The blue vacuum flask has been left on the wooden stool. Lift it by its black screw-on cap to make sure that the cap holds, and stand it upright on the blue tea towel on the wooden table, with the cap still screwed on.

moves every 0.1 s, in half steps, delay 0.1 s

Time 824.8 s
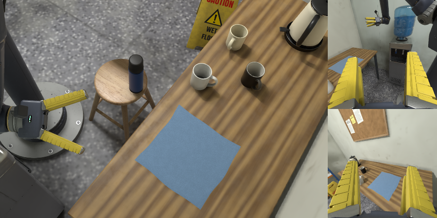C563 R466691333600507502500533406110e421611371 L456711487477507403403494522110e411763575

hold
R504504502496500501500
R509510506490498503500
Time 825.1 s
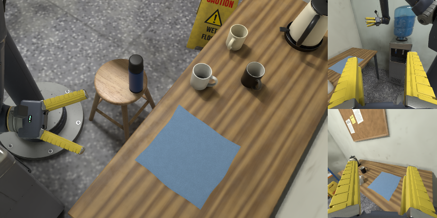C563 R466691333600507502500532405110e422611371 L456711487477507403403494522110e411763575

R517520510482496506500
R524530512473494508500
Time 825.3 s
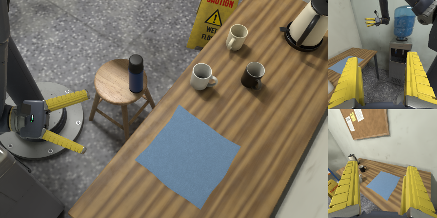C563 R467693334600509503500526403110e425613373 L456711487477507403403494522110e411763575

R529536515469492509500
R532538516466490508500
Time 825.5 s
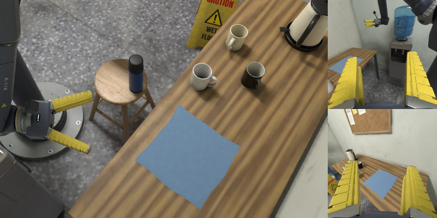C563 R471697336599513505503515401110e430617377 L456711487477507403403494522110e411763575

R533538517463490508500
R533540517464490509500e552552556
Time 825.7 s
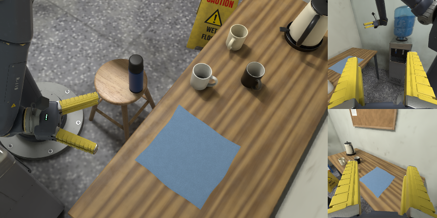C563 R475702338598518507507498400110e435622382 L456711487477507403403494522110e411763575

R533540517464490509500
R533540517463488508500
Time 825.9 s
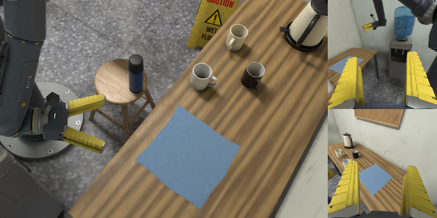C563 R479706340597522508512485402110e440628388 L456711487477507403403494522110e411763575

R533540517465488507500
R533540517466486508500
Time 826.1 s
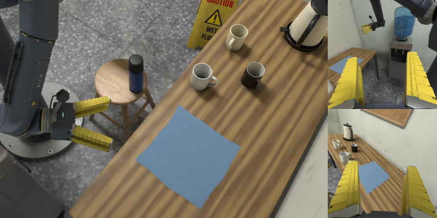C563 R481710341596525510516475404110e445634393 L456711487477507403403494522110e411763575

R533540517466486508500
R532540519465486507500
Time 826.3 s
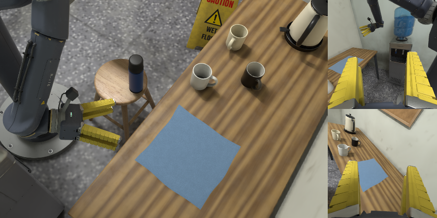C563 R485714343595529512522464409110e448640398 L456711487477507403403494522110e411763575

R533540517465484507500
R533540517465484507500e527568552
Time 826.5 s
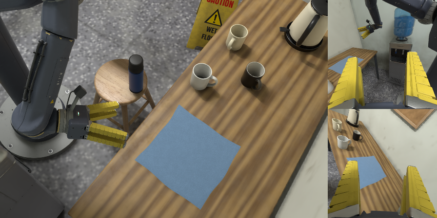C563 R490719346593534514531450419110e451647403 L456711487477507403403494522110e411763575

R533540517466484505500e521570552
R533540520466482505500
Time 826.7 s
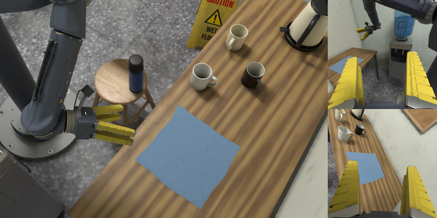C563 R492723347592537515535444425110e454654409 L456711487477507403403494522110e411763575

R533540517466482505500
R533540517468482504500
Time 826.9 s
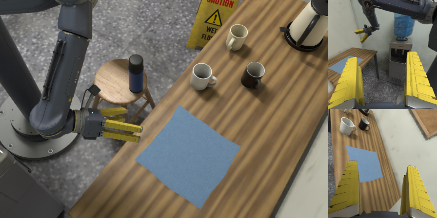C563 R496727349590541517542436436110e455661414 L456711487477507403403494522110e411763575

R533540517468480504500
R533540517468480504500
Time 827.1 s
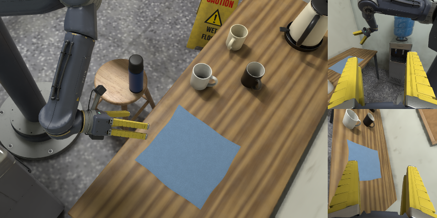C563 R499731351587545518547429447110e456668418 L456711487477507403403494522110e411763575

R532540516468480504500
R532538519470478503500
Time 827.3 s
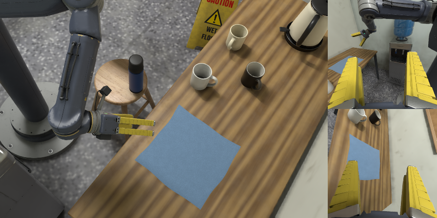C563 R503736353585549520552425460110e457675421 L456711487477507403403494522110e411763575

R532538519470478503500
R533540517470478503500
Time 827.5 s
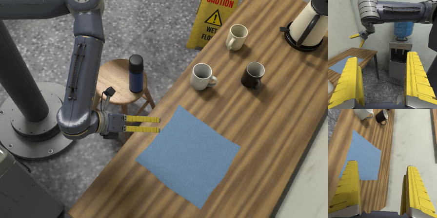C563 R507740355583552521556422474110e457682424 L456711487477507403403494522110e411763575

R532538516471478502500
R529536515473478500500
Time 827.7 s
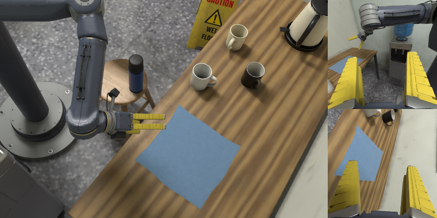C563 R511745357580556523559420490110e456688426 L456711487477507403403494522110e411763575

R522530513478482501500
R517522510486488501500
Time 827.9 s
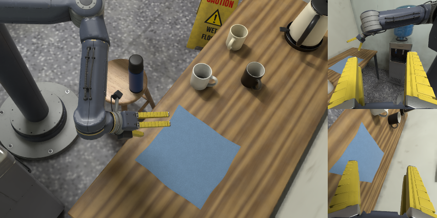C563 R513748358578558524560420499110e456693427 L456711487477507403403494522110e411763575

R510510503492494499500
R504504502
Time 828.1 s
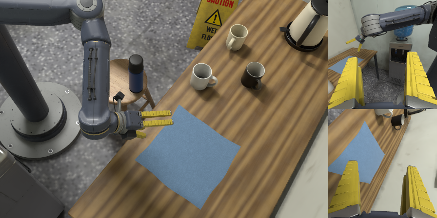C563 R514749358577559524560420504110e455695427 L456711487477507403403494522110e411763575

R500500500500500500500
hold
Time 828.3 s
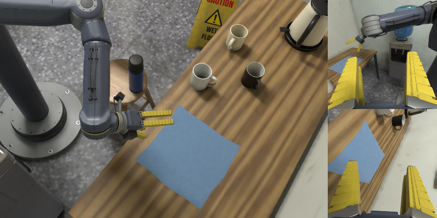C563 R514749359577559524560420503110e455695428 L456711487477507403403494522110e411763575

R500500500
hold
Re498512504
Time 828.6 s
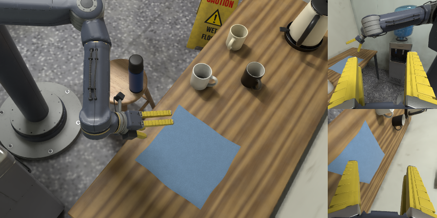C563 R514749359577559524560420503110e455695427 L456711487477507403403494522110e411763575

Re493540508
R499500498e489564508
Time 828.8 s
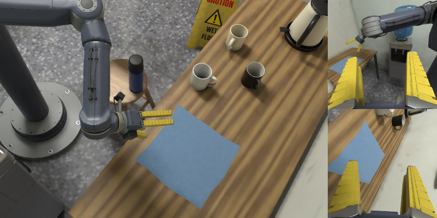C563 R514749359577559524560420503110e455699428 L456711487477507403403494522110e411763575

Re485574506
Re482576503
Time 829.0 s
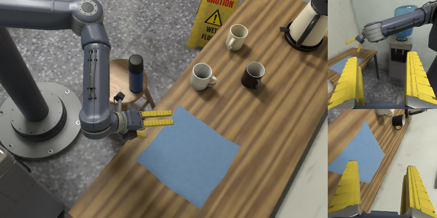C563 R514749358577559524560420503110e453706429 L456711487477507403403494522110e411763575

Re479578498
Re475578494
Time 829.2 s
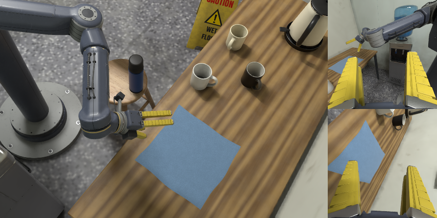C563 R514749358577559524560420503110e451715429 L456711487477507403403494522110e411763575

Re474578489
Re471576485
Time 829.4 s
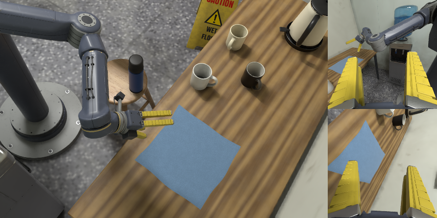C563 R514749358577559523560420503110e448723428 L456711487477507403403494522110e411763575

R500500500e469576479
Re465576474
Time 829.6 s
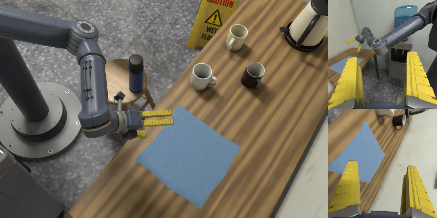C563 R514749359577559523560420503110e445731426 L456711487477507403403494522110e411763575

Re462576466
Re460576460
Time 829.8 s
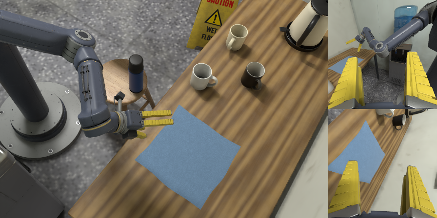C563 R514749359577560523561420503110e441739422 L456711487477507403403494522110e411763575

Re455574454
R502500499e451572445
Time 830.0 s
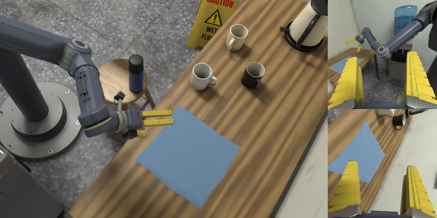C563 R514749359577560523561421503110e436747418 L456711487477507403403494522110e411763575

Re447568437
Re444564429
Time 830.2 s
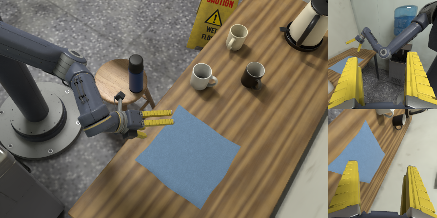C563 R514749359577560523561421503110e431754411 L456711487477507403403494522110e411763575

Re441558422
R499500498e457538443
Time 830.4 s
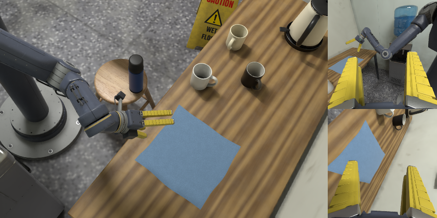C563 R514749359577560523561421503110e425760403 L456711487477507403403494522110e411763575

Re481516474
R500498500
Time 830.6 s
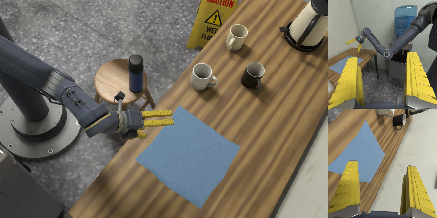C563 R514749359577559523560420503110e423762400 L456711487477507403403494522110e411763575

hold
hold
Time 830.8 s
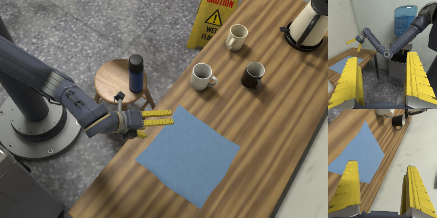C563 R514749359577559524560420503110e423762400 L456711487477507403403494522110e411763575

R497504512494496502500
R493508530488490504500
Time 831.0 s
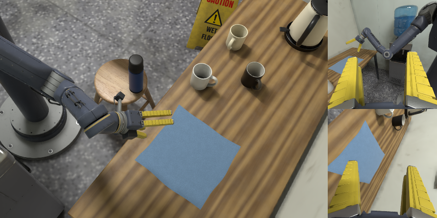C563 R514749359577560524560420505110e422762400 L456711487477507403403494522110e411763575

R486514551484484505500
R480518563476480505500
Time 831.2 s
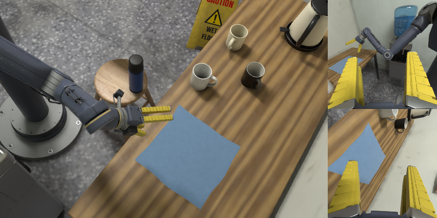C563 R512751365574562524561422513110e421764402 L456711487477507403403494522110e411763575

R477524572472478506500
R473526578471476505500
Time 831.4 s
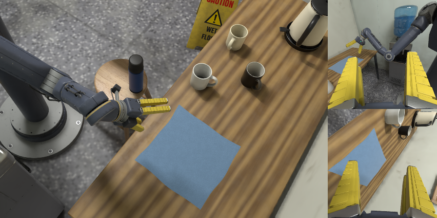C563 R510753372571566523561425526110e418766406 L456711487477507403403494522110e411763575

R471530582472476503500
R468534584472476503500
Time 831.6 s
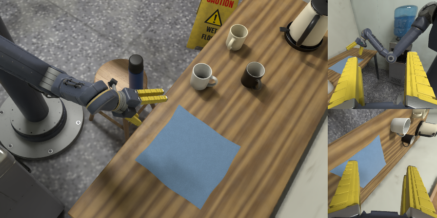C563 R506757383568570521558431543110e414770410 L456711487477507403403494522110e411763575

R468536587471474502500
R466536588470474500500
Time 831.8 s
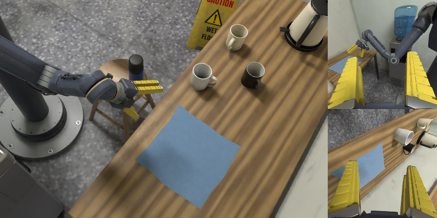C563 R502761393566573519554437556110e409773414 L456711487477507403403494522110e411763575

R466540588470474500500
R465542589472474499500
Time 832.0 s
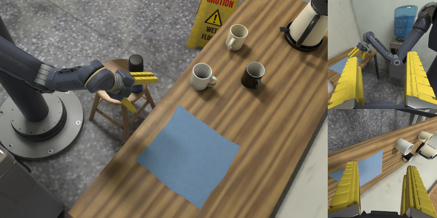C563 R500764400564575517550442565110e403777417 L456711487477507403403494522110e411763575

R465544589472474496500
R466546591472472496500
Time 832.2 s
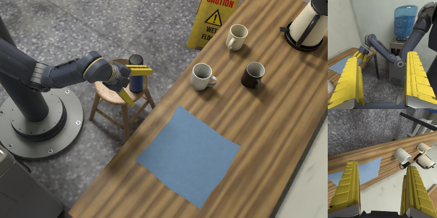C563 R495770412564576515540451577110e396781419 L456711487477507403403494522110e411763575

R468548590473472498500
R468550587475472496500
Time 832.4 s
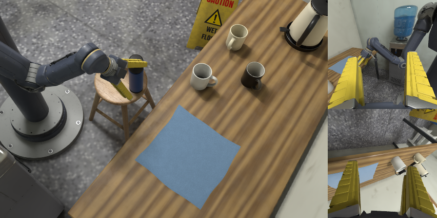C563 R492774419563577514534457584110e390784420 L456711487477507403403494522110e411763575

R470550586476470495500
R473552583478470497500
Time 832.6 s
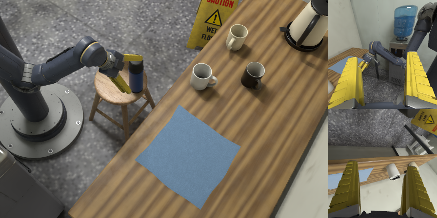C563 R489779429563577513524465591110e383786420 L456711487477507403403494522110e411763575

R476552581479468498500
R475554579479468498500
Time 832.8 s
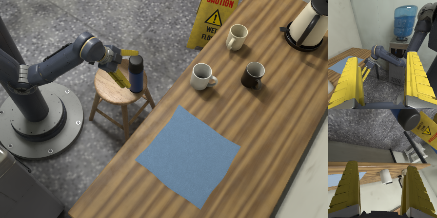C563 R486786440561578514510475596110e379788419 L456711487477507403403494522110e411763575

R476558578480468497500
R478560577480466497500
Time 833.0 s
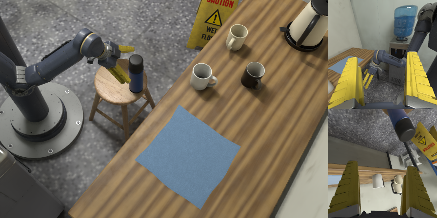C563 R484791446561578514501481598110e376789417 L456711487477507403403494522110e411763575

R482564576482466499500e494504472
R485568579483466500500
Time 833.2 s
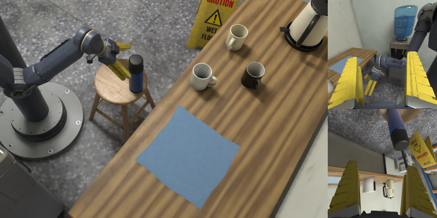C563 R481800457559579516486490598110e375789415 L456711487477507403403494522110e411763575

R490570573484466499500
R494566565487470500500
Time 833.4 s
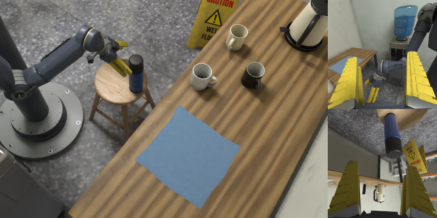C563 R480806463557580518476495597110e376789413 L456711487477507403403494522110e411763575

R498552547492478499500
R500534530494484499500
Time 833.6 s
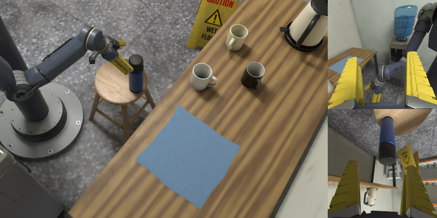C563 R480812469556581519468499595110e377789413 L456711487477507403403494522110e411763575

R500516513
hold
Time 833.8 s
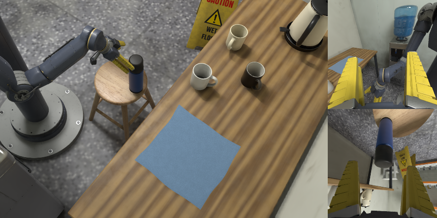C563 R480814470555581520465501594110e378788412 L456711487477507403403494522110e411763575

hold
hold
R511514504
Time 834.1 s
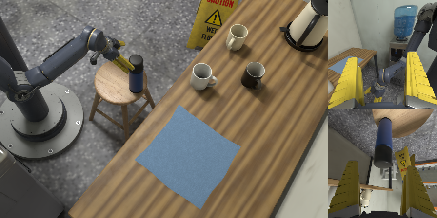C563 R480814470555581521465500594110e378788412 L456711487477507403403494522110e411763575

R522530509
R534550515
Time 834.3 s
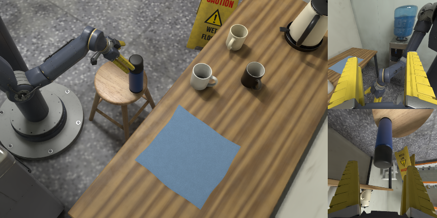C563 R481816471555581521465500594110e379788412 L456711487477507403403494522110e411763575

R543562517
R543564517
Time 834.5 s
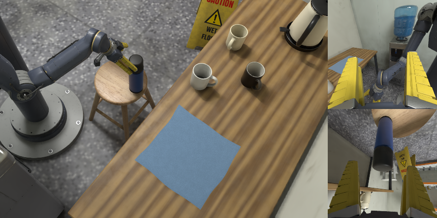C563 R485822473555581521465500594110e383787413 L456711487477507403403494522110e411763575

R538556514500498500460
R526542511500498500460
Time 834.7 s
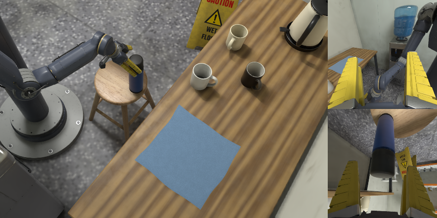C563 R490829475555581521465500594110e387785415 L456711487477507403403494522110e411763575

R519526508502500499460
R509512506
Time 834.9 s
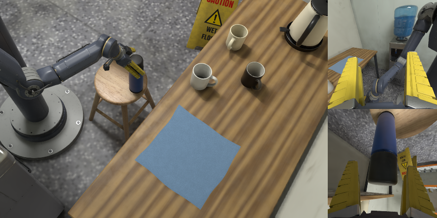C563 R493833475555581521464500593110e389784415 L456711487477507403403494522110e411763575

R503504500500500500500
R500500500500500500460
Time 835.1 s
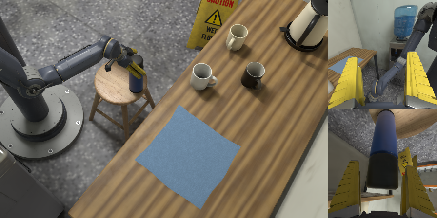C563 R493834476555581521464500593089e389784415 L456711487477507403403494522110e411763575

R500500500500500500460
R500500500500500500460
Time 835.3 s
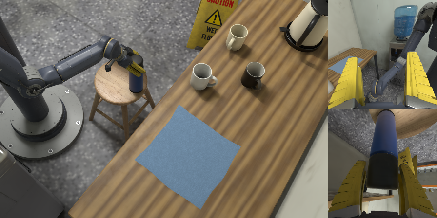C563 R493834476555581521464500593071e389784415 L456711487477507403403494522110e411763575

R500500500500500500490
R500500500500500500490
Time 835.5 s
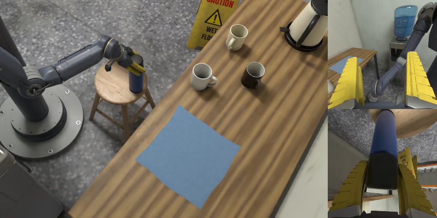C563 R493834476555581521464500593070e389784416 L456711487477507403403494522110e411763575

R502500499500500500490
hold
